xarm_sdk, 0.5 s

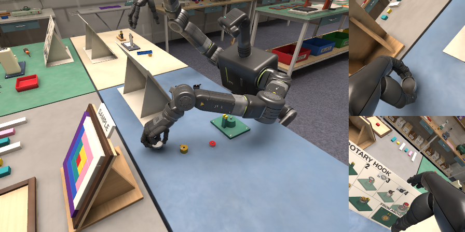R 578 -180 358, 0 0 -100, 100 0 0, 96, tips 15 -12 123, 21 106 124, 4 106 125, -13 107 122, -28 104 102. L 748 198 26, 0 0 -100, -94 34 0, 37, tips 16 -20 124, 24 -70 125, 6 -72 125, -10 -41 57, -21 -40 52. Base. Camera 963 714 568, -40 -69 -60, -86 52 -3
right.set_servo_cartesian([578.2, -179.7, 357.8, -179.9, 0.0, 89.9])
right.set_gripper_position(850)
right.move_thumb(15.0, -12.0, 123.1)
right.move_index(21.1, 105.6, 124.2)
right.move_middle(3.9, 106.3, 125.3)
right.move_ring(-12.5, 106.7, 121.6)
right.move_little(-28.2, 104.3, 102.2)
left.set_servo_cartesian([748.2, 197.8, 25.5, 179.8, -0.2, -110.0])
left.set_gripper_position(325)
left.move_thumb(15.5, -19.7, 124.3)
left.move_index(23.8, -70.3, 125.0)
left.move_middle(5.8, -72.4, 125.2)
left.move_ring(-9.7, -40.9, 57.3)
left.move_little(-21.5, -40.4, 51.9)
base.move(0.0, 0.0, 0.0)

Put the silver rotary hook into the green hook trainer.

right.set_servo_cartesian([578.3, -179.8, 357.7, -179.9, 0.0, 89.9])
left.set_servo_cartesian([732.7, 200.3, 77.9, 179.6, -0.2, -113.8])
left.set_gripper_position(196)
left.move_thumb(16.5, -38.6, 120.3)
left.move_index(22.8, -61.8, 123.2)
left.move_middle(5.6, -64.1, 123.0)
left.move_ring(-10.7, -42.6, 55.5)
left.move_little(-21.4, -41.1, 50.8)
base.move(0.1, 0.0, 0.0)
